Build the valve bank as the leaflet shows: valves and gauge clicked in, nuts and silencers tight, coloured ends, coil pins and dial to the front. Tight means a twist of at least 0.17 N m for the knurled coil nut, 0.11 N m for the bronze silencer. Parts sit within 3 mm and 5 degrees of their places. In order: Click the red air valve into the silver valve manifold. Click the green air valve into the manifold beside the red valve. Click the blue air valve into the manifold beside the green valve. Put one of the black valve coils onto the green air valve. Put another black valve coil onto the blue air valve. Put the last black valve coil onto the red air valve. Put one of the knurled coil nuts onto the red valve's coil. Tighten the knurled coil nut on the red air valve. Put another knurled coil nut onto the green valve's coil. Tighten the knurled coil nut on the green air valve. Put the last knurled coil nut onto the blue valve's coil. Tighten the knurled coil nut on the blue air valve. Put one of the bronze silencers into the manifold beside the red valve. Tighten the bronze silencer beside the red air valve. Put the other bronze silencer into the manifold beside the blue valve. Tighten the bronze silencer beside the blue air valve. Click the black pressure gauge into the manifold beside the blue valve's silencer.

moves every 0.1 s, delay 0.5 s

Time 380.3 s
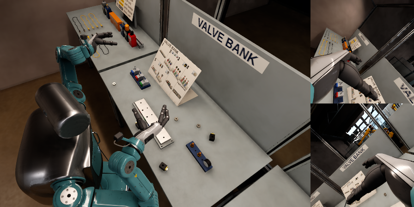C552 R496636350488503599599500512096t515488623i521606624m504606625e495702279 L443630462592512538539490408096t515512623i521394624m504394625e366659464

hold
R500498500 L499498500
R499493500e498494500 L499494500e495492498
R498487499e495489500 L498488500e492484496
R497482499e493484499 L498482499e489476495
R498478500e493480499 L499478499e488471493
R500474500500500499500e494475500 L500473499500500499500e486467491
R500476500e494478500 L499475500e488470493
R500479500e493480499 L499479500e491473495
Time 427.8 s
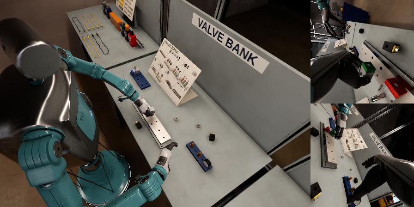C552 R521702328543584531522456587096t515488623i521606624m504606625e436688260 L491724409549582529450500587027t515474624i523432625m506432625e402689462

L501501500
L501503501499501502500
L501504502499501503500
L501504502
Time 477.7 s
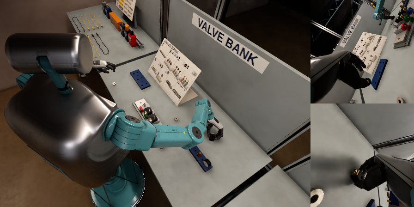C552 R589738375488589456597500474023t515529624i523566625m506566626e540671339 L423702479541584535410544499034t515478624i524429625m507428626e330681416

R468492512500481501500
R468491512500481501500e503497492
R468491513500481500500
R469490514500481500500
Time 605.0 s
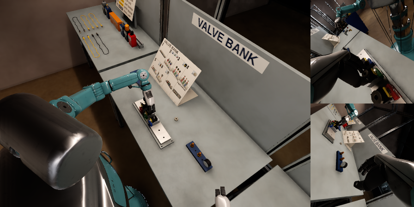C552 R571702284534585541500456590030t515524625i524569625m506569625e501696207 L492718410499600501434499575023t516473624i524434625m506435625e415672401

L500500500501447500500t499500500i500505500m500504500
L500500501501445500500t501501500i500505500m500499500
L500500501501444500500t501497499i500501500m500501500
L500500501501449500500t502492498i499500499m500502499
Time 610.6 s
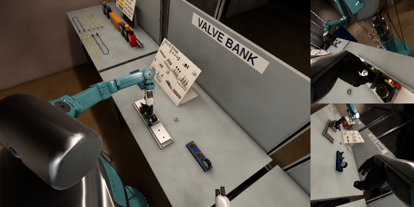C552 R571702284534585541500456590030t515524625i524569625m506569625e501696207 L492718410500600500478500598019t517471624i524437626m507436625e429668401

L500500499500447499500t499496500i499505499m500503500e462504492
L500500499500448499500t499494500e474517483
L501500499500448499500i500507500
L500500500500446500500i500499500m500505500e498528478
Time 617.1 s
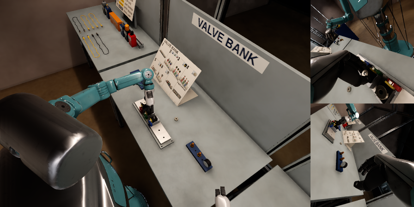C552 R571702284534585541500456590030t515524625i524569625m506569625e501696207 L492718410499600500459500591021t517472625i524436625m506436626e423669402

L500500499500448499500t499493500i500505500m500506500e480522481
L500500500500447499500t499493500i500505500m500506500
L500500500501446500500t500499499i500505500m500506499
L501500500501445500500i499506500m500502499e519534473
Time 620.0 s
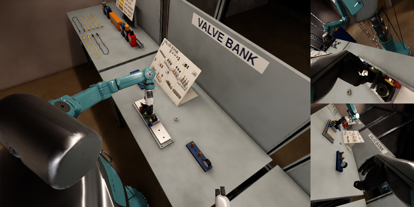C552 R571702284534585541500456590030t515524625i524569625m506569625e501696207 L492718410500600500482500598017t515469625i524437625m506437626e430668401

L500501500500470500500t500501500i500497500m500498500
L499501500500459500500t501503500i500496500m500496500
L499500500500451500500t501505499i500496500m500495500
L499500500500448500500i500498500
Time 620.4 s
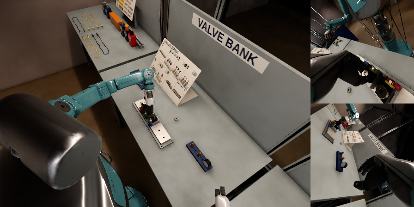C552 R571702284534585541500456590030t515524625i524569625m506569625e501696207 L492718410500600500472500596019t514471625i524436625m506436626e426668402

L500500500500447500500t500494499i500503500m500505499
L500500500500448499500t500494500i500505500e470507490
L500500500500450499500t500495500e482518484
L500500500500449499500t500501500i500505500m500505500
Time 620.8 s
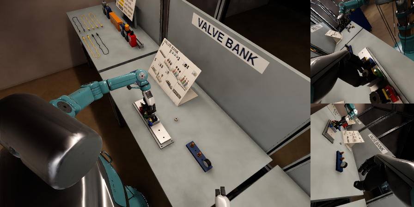C552 R571702284534585541500456590030t515524625i524569625m506569625e501696207 L492718410499600500436499577024t514473625i524433625m506434626e415670402

L500500500501452500500i500505500m500499500
L500500500501485500500i500505500m500499500
L500500500500526500500t501498500i499500500m500502499
L499501502500547500500t501494499i499501499m500505499e499476518
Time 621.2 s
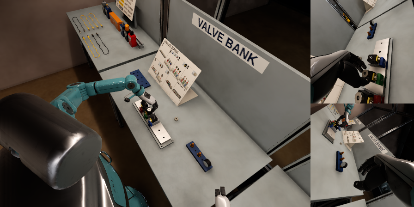C552 R571702284534585541500456590030t515524625i524569625m506569625e501696207 L492718410499600500401499511022t515472624i524434625m507435625e399671400

L499500502500551500500t501490498i499503498m500507498
L500500501500552500500t501490497i499505498
L500500500499553500500t500491498i499506498
L500500500499553500500t499491498
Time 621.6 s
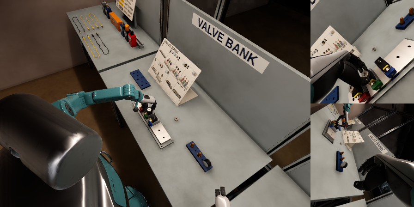C552 R571702284534585541500456590030t515524625i524569625m506569625e501696207 L492718409500600500406500465021t515473624i524439626m507435625e397675397

L500499500499554500500
L500499500500554500500
L501499500500552500500
L501499500500535500500
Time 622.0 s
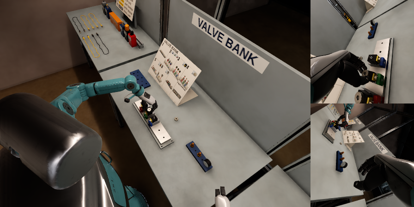C552 R571702284534585541500456590030t515524625i524569625m506569625e501696207 L492718410499600501404499528018t516471624i524438625m507438625e401670401

L500499500500515500500
hold
L500499500
hold
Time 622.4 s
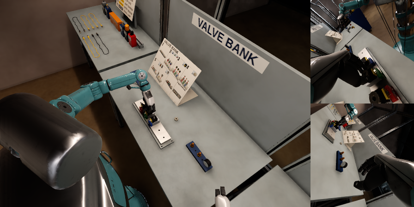C552 R571702284534585541500456590030t515524625i524569625m506569625e501696207 L492718410500600500461500592018t516471624i524438625m507438625e426668402

hold
Lt497491497
L501499500
hold
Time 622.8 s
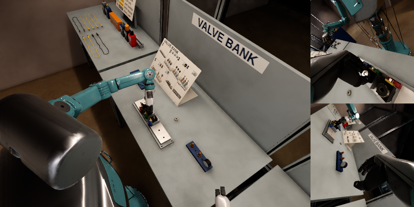C552 R571702284534585541500456590030t515524625i524569625m506569625e501696207 L492718410500600500482500598018t517471624i524438625m507438625e430667402

hold
L500499500500497500500t498494499i500503499m500503499
L500498500500494500500t500499500i500501500m500501500
L500499500500491500500t500501500i500499500m500499500
L500499500500488500500t500502500i500498500m500498500
L500500500500480500500t500502500i500498500m500498500
L500500500500470500500t500503500i500497500m500497500e468503503
L499501500500459500500t500503500i500497500m500497500
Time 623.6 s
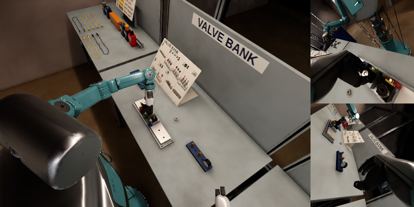C552 R571702284534585541500456590030t515524625i524569625m506569625e501696207 L492718410500600500479500598018t516471624i524437625m507438625e429667402

L499501500500451500500i500497500m500496500
L499500500500449500500t499501500i500497500
L500500500500449499500t499497500i500502500m500503500
L500500499500450499500t499495500i500505500m500506500e470507491
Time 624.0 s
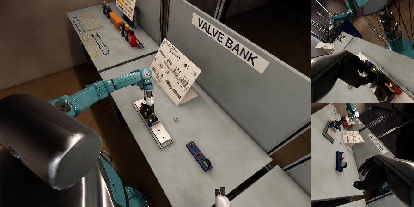C552 R571702284534585541500456590030t515524625i524569625m506569625e501696207 L492718410500600500461500592022t516473624i524436625m507436626e424669402

L500500499500450499500i500505500
L500500500500449500500t500495500i500505500m500506500e492521484
L501500500500450500500t500501500i500505500m500501499
L500500501500481499500t500498500i500501500m499503499
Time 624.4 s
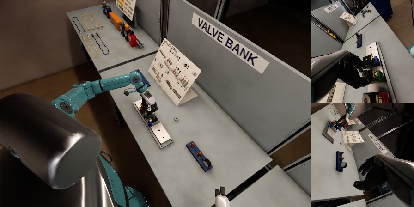C552 R571702284534585541500456590030t515524625i524569625m506569625e501696207 L492718410499600500412498548028t516476624i524432625m507432626e406669402

L500501500500523500500t501494498i499501499m499504498
L499501501501546501500t501489498i499502499m499506498
L499501501500551500500t501490497i499504498
L500501501499552500500t498490497i499506498
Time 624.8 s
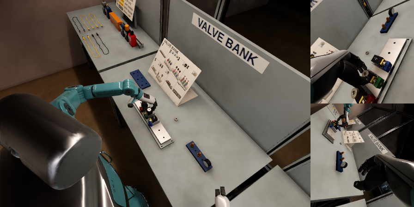C552 R571702284534585541500456590030t515524625i524569625m506569625e501696207 L492718410499600500403499476020t515472624i524437625m507436626e397674398

L500501501499553500500t496491497m500505498
L501501500499554499500t494492498
L501501499499554500500
L500501498500554500500
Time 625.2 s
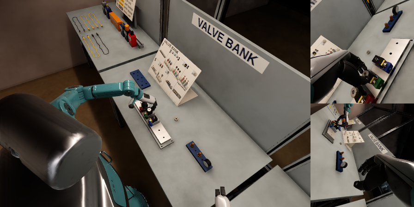C552 R571702284534585541500456590030t515524625i524569625m506569625e501696207 L492718410499600500400499498017t518470624i524437625m506438625e398669401

L500502499500554500500t493496499i500505499m501501500
L500502499499539501500
L500502499499518501500
hold
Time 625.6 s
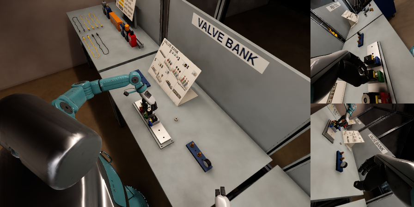C552 R571702284534585541500456590030t515524625i524569625m506569625e501696207 L492718410500600500420500561015t519469624i523437625m506439625e409669403

L499503500
L500500500500500500500
Li500502500
Lt502496499m500503499
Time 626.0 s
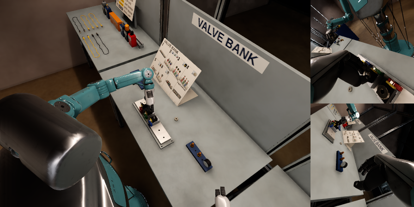C552 R571702284534585541500456590030t515524625i524569625m506569625e501696207 L492717410500600500478500598013t515468624i524439625m506440625e429666402

Lt503495499m500504499
Lt503495499i499502499
L500500500t502494499i499503499
Lm499504498
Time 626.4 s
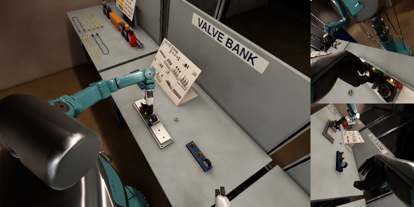C552 R571702284534585541500456590030t515524625i524569625m506569625e501696207 L492717410501600500482501598012t513467623i524440625m507440625e430666402

hold
hold
L499503501500496500500i500501500
L499505501500490501500t501501500i500497500m500499499
L499505501501474501500t501508501i500492501m500493500
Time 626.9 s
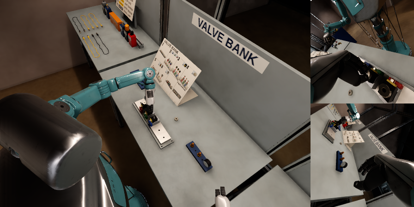C552 R571702284534585541500456590030t515524625i524569625m506569625e501696207 L492716410501600500482501598008t514464623i523442624m507441625e430666402

L499505501500461501500t501511501i501489501m500491500
L498505501499465500500t502512502i501489502
L497505501498475499500t503514503i500495501
L500502500498481498500t503509501i500499500
L500500500498483498500t501496501i500504500m500502501
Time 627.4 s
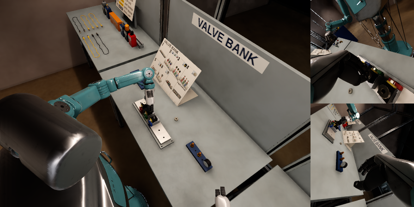C552 R571702284534584541500456590030t515524625i524569625m506569625e501696207 L492717410500600500471500596007t513464623i523442624m506441624e425667403

L500501500499483498500t500491500i500506500m500508501
L500501500499484498500t499488500i500506500m500510501
L500500500499491499500i500506500m500506500
L500500500t500496499i500502499m500501499
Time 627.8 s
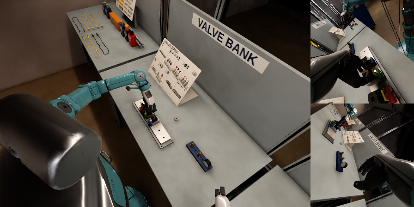C552 R571702284534585541500456590030t515524625i524569625m506569625e501696207 L492718410500600499434501575028t515475624i524431626m506432625e414670402

L500500500500501500500t502484495i499507498m500506496
L500500500500502500500t503473489i498512495m500512493
L500500500500502500500t504466485i497516494m499516492
L501500499500502500500t504466484i497517493m499516492
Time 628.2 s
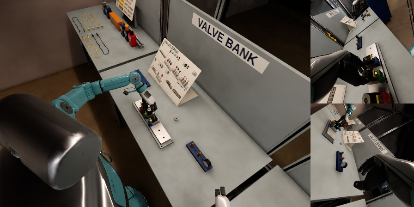C552 R571702284534585541500456590030t515524625i524569625m506569625e501696207 L492718410503600498418504557020t515472625i524436626m506438626e407670402

L501499499500502500500
L501499500500502500500i497518493
L501499500500502500500t503467485
L500499499500502499500
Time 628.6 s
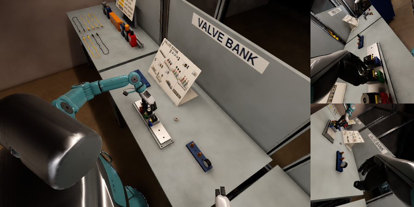C552 R571702284534585541500456590030t515524625i524569625m506569625e501696207 L492718410503600498417504556016t516469625i524437626m506439625e406670402

L500499499500503499500
L501499499500504500500
L501499499500509500500
L500499499500516500500
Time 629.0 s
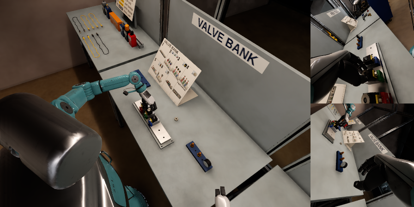C552 R571702284534585541500456590030t515524625i524569625m506569625e501696207 L492718410503600498419504558015t517468624i524437625m505439625e407670402

L500499499500519500500
L500499499499520500500
L500499499499520500500t499466484m500513493
L499499499500520501500
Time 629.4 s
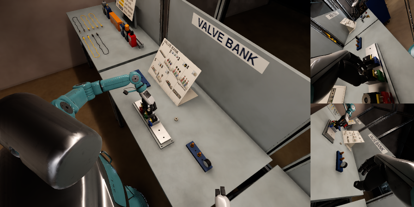C552 R571702284534585541500456590030t515524625i524569625m506569625e501696207 L492718410503600498422504562015t517469624i524437625m505440625e409670402

L499499498500520501500t497467485m501511494
L499499498500519500500
L499499498500513500500
hold
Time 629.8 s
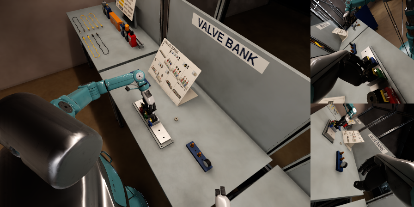C552 R571702284534585541500456590030t515524625i524569625m506569625e501696207 L492718410503600497438505579014t519468624i525437625m505441624e416670402

Lt496468486
hold
L500500499500500500500
Lt495468486i496520492m500510495
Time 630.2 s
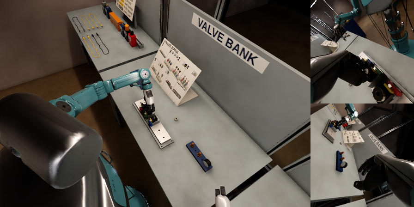C552 R571702284534585541500456590030t515524625i524569625m506569625e501696207 L493718411502600496464505593014t520468624i525436626m506442624e426668402

hold
hold
L500500500500500500500t494468485
hold
